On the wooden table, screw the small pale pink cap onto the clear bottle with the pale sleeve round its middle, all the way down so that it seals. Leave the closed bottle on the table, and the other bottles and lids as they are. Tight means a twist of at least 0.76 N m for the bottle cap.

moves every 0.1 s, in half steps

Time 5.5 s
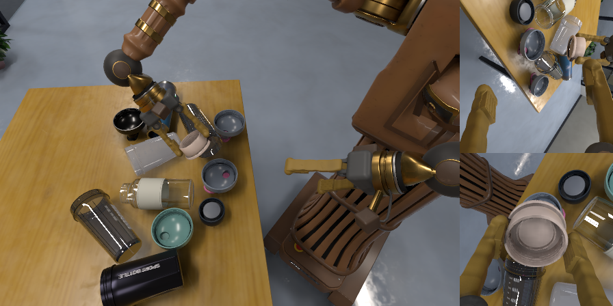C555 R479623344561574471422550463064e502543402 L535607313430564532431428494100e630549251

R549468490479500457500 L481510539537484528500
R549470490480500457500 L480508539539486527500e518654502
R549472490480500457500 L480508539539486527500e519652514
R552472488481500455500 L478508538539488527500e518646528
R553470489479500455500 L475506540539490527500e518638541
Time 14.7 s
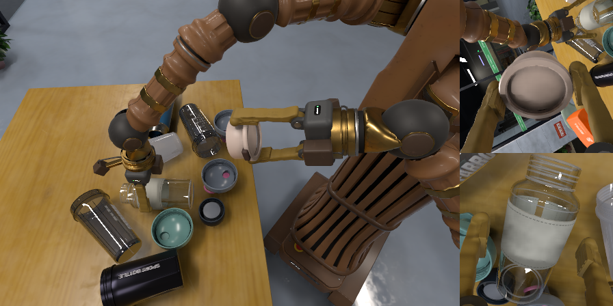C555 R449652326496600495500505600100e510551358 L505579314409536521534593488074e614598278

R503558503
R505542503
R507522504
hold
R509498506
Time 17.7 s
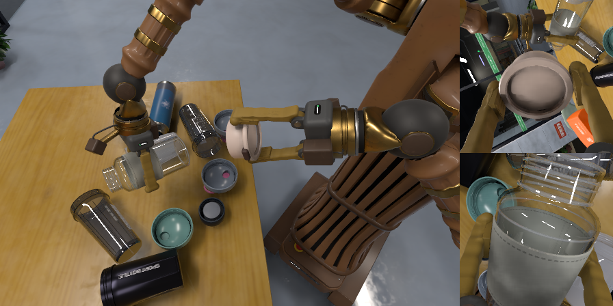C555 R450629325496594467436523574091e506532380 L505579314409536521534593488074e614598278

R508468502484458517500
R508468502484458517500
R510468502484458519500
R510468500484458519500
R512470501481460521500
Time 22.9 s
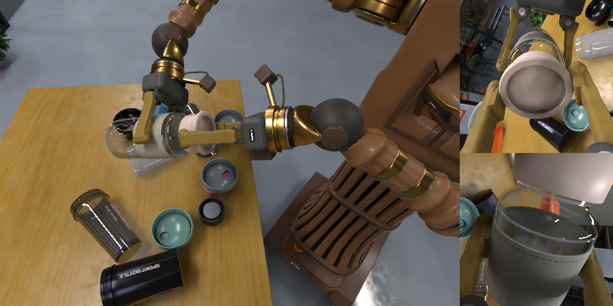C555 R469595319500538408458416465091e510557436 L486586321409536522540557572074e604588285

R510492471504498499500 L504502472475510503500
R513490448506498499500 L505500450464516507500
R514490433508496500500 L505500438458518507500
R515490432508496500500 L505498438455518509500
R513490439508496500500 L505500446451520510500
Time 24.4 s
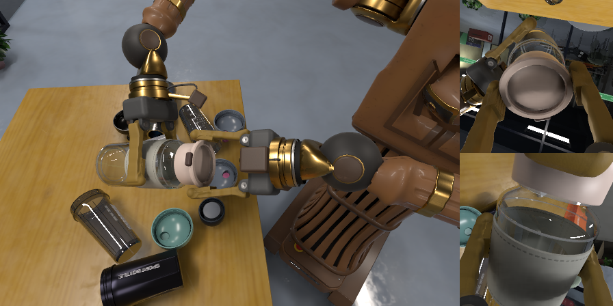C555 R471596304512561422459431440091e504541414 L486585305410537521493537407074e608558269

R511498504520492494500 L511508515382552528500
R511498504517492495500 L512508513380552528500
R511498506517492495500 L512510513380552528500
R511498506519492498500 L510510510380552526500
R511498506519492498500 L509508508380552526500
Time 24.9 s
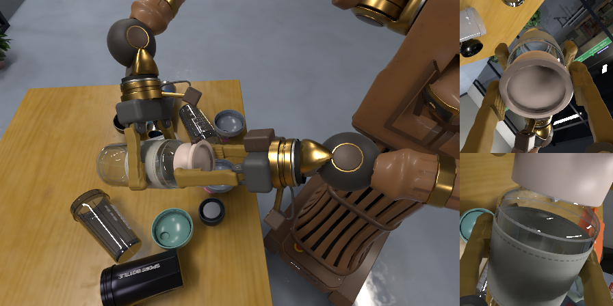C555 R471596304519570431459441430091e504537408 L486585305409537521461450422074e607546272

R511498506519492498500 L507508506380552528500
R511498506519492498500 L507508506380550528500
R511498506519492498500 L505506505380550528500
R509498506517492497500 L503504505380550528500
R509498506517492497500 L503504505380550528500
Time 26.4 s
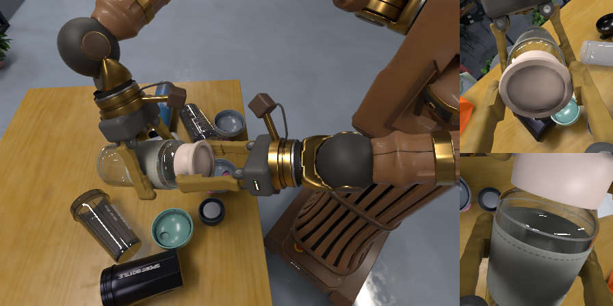C555 R473597307534587465469476408091e505532386 L486586305410537521534534588074e605531284

R510498510517494497500 L505496515390548528500e493540486
R508496510515494497500 L505496513399544524500e492546480
R509496508513494499500 L505496515416536519500
R509496508510494500500 L505496515435530517500
L507496516459520510500
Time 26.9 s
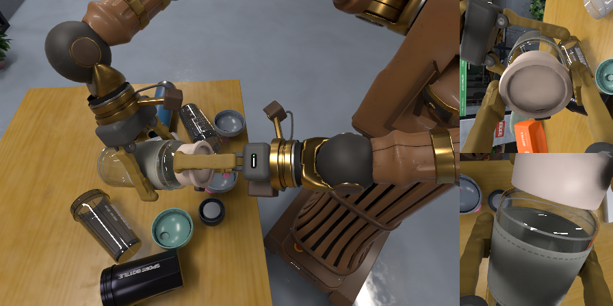C555 R473597307537589473471483406090e506533381 L486586305410537521542582538074e605529285

R509498508508496500500 L507496516476514505500
R509500508506498499490
R509500508506498501490
R509500508504498501490
R509500508504498501490 L505494515
hold
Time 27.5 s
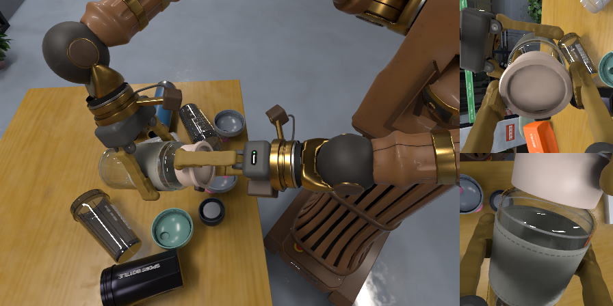C555 R473597307537589474472484405087e506533380 L486586305410538522543584532074e605530285

hold
R510498508 L505494515493504505500
L505494515489506506500
L505494515482510506500
R516502510509498498500 L507498516481510504500e495548474
L509500516e495546474
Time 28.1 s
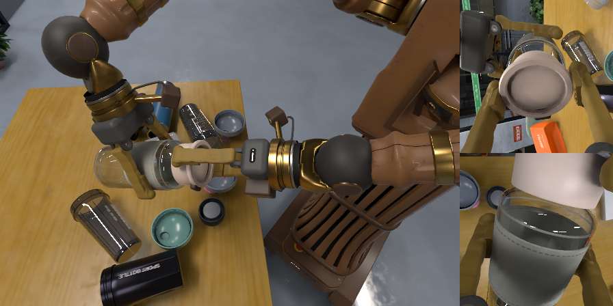C555 R471596307535589471472481406087e506533381 L485585305409536522541587526074e605530285

R525506509 L511500517
L512500519492506500500
hold
hold
hold
L511502517496502499500
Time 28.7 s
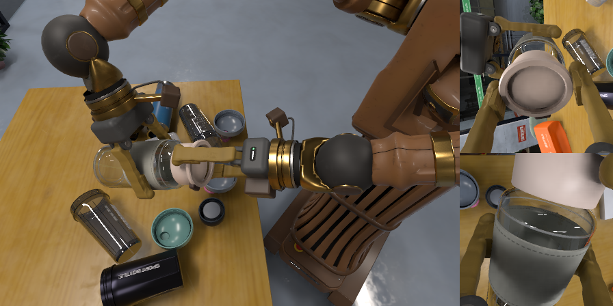C555 R471596307534589471472480406087e506532381 L485585305409536522541588523074e605531284

L509502516500502498500
R525506509 L509502516503502497500
L509500516503502497526
hold
hold
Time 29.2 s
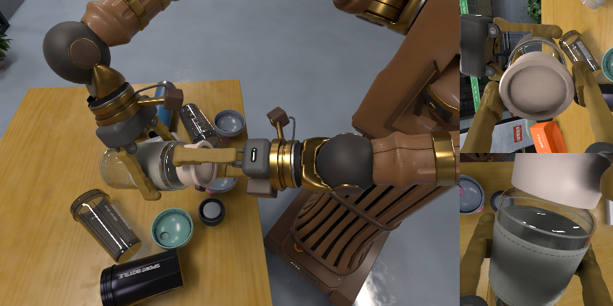C555 R474597307537589476473486405087e506533379 L486586305410538522543587525087e605530284

hold
L510494510
L532484503502500502500
R505498507502502500500 L557474494
R499502514504510499500 L584462487
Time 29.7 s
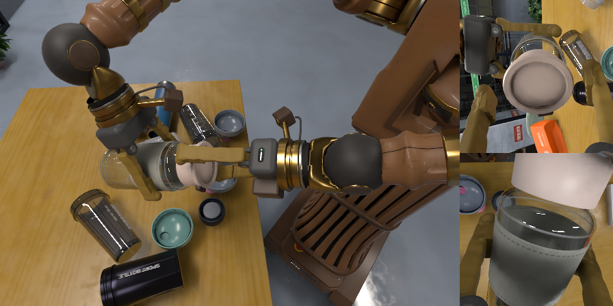C555 R473597307538590476473486405087e506533379 L489584304410537522542587526100e607527283

R492508521508520500500 L601456485500500500500
R484516527513530499500 L599456486
R481518531516536499500 L584462491
R479518530519540498500 L554476497
R480516528519542498500 L528486502
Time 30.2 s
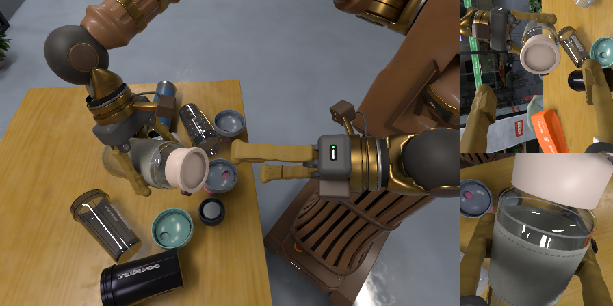C555 R469601311534591477454495412087e506533379 L507577300410537521542587526100e620512279

R482516529519544498500
R484514527519544498500
R486512528519544498500
R486512526516542499500
R486514526516544499500 L503498507
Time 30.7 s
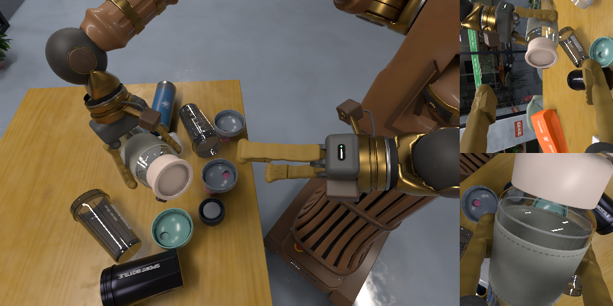C555 R464604316529593480428508431087e506533379 L508576300410537522542587526100e621511278

R487514524516544499500e497540465
R487512524516544499500
R487512524516544499500
R487512524515544499500
R489512522515546499500
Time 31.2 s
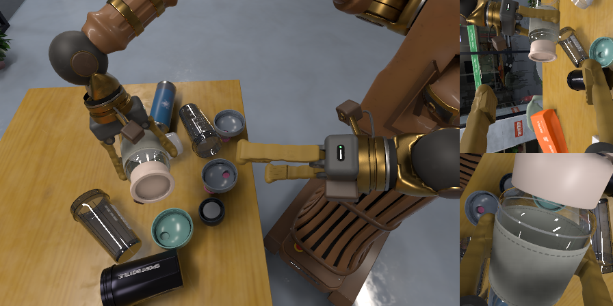C555 R460608319524595482410515460087e505534380 L508577300410537522542587526100e621511278

R492514521515546499500
R492514519514546501500
R492514519512544501500
R492514519512544501500
R492516519512546501500
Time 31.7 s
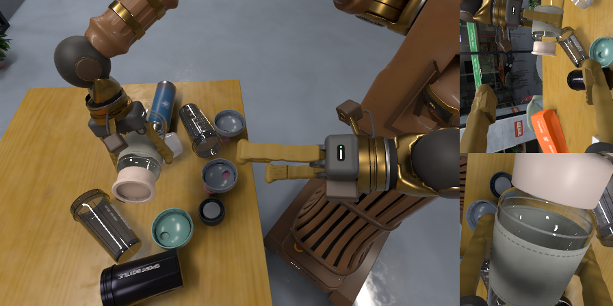C555 R457612322519597484402518494087e506534379 L508576300410537522542587526100e621511278

R492518519512546501500
R494518517512546501500
R495518515510546502500
R497518516510546502500
R495518515510546502500
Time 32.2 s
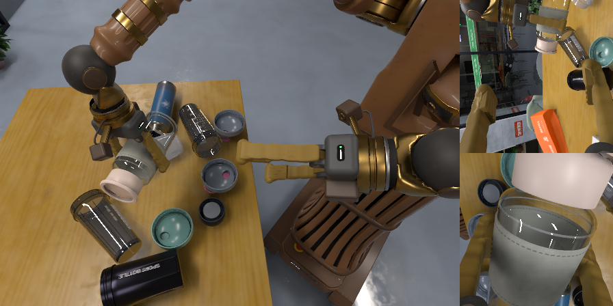C555 R454617324514598486406517529087e506534378 L508577300410537522542587526100e621511278

R495518515510546502500
R497520514510546502500
R497520514508546502500
R498520512508546502500
R498520512507546504500
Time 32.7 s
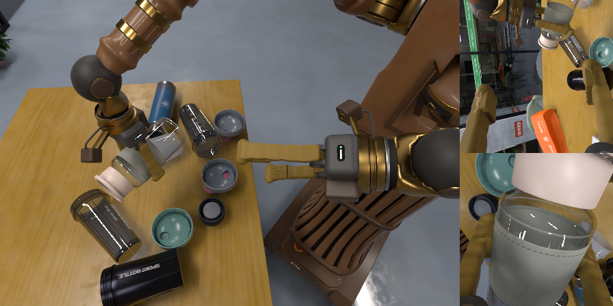C555 R452622326509599489421514560087e506534376 L508576300410537522542587526100e621511278

R498522512507546504500
R499524512505546503500
R500524510505546503500
R500526510505546503500
R498526508505546503500
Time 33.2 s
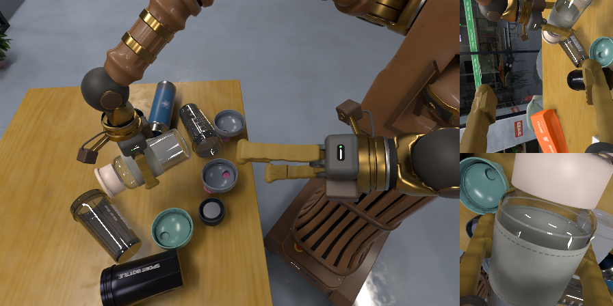C555 R451628327504600491446510584087e507535372 L508577300410537522542587526100e621511278

R500528508503546505500
R501530506503546505500
R502532509503546505500
R503534507503546505500
R503538505503546505500
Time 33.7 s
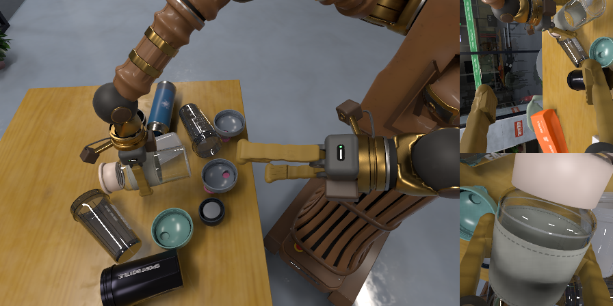C555 R450635328498600493478506597087e508538368 L508577300410537522542587526100e621511278

R503548505501544504500
R503570505501532504500
R505590505500518502500
R505592505500508502500
R505576505
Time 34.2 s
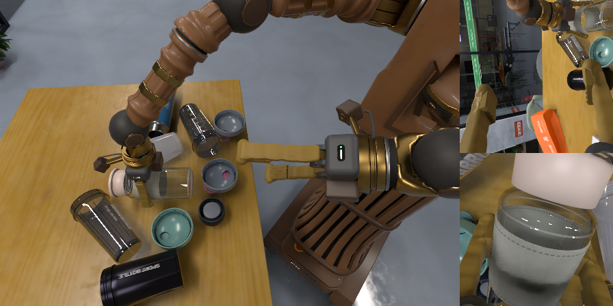C555 R449651328496600495500505600087e507549363 L508577300410537522542587526100e621511278

R505554505
R507538504
hold
R507506506
hold
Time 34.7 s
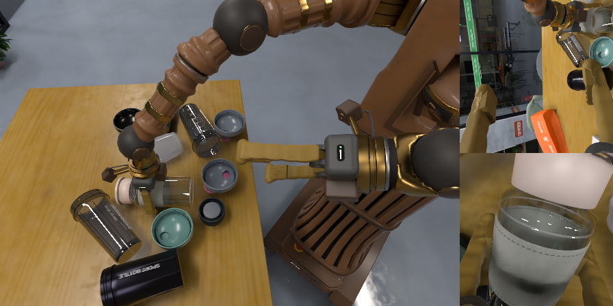C555 R449660328495600495500505600087e507557362 L508577300410537522542587526100e621511278

hold
hold
hold
R507498508500500500514
hold
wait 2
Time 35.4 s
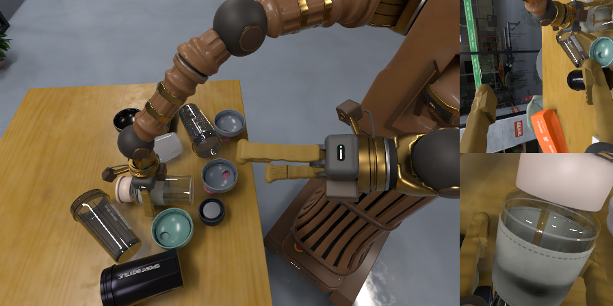C555 R449661328496600495500505600100e507558363 L508577300410537522542587526100e621511278

R507490504
R507474506
R509454506
R509428508
R509408508
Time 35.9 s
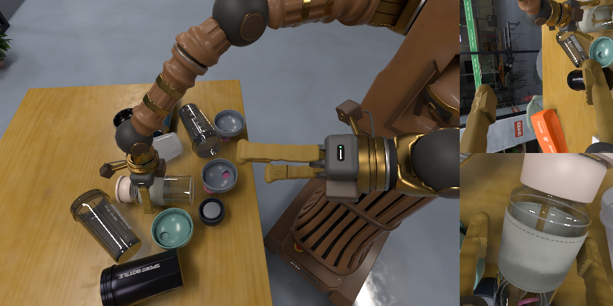C555 R450655328495600494500506600100e507551363 L508577300410537522542587526100e621511278

R507394508
R507388508
R507390506
R505396505
R505410505e507484497
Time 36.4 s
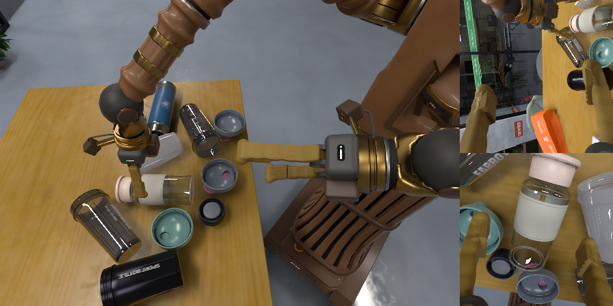C555 R450632329495600494500506600100e510533366 L508576300410537522542587526100e621512278

R505426505e505496495
R505454505e500514490
R505476505e495528483
hold
R503496503
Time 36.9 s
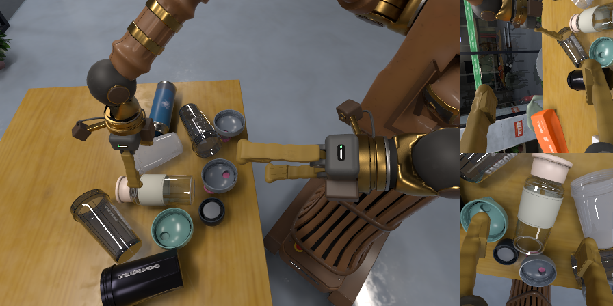C555 R450623329495600495500505600100e511527369 L508576300410537522542587526100e621511278

hold
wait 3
R503500503
hold
hold
hold
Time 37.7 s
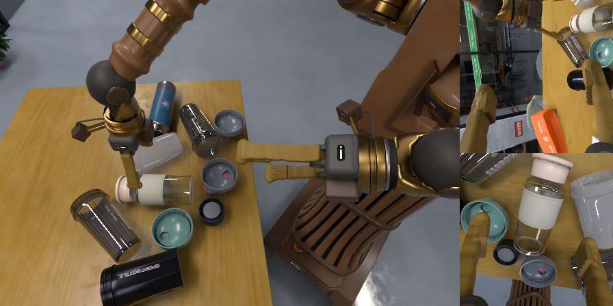C555 R450623329495600495500505600100e511528369 L508577300410537522542587526100e621511278

hold
hold
hold
hold
hold
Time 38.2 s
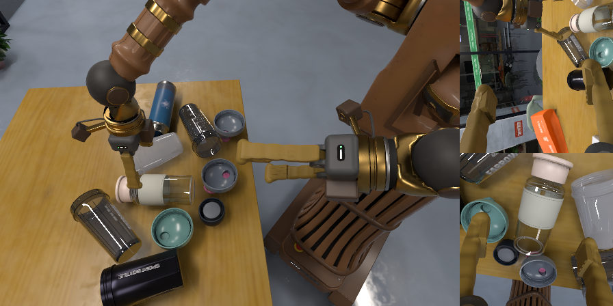C555 R450623328495600495500505600100e511528368 L508577300410537522542587526100e621511278

hold
hold
hold
hold
hold
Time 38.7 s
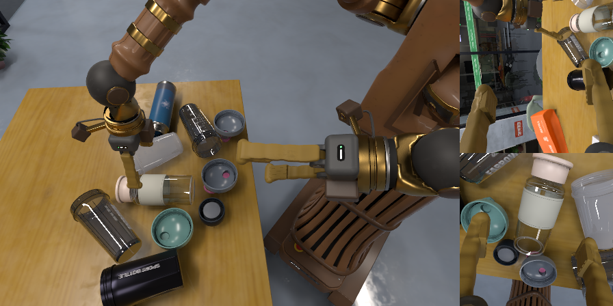C555 R450623328495600495500505600100e511528368 L508576300410537522542587526100e621511278

done
